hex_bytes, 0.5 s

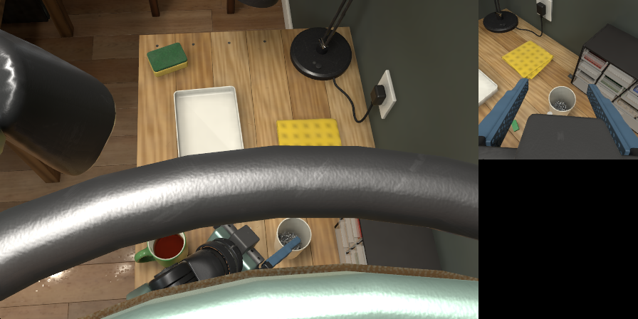R 83 763 216, 61 58 54, 67 -1 -74, 80. Camera 1027, 3 91 40, 100 -3 0

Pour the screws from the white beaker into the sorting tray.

7BD8BD7BA7F690281B000
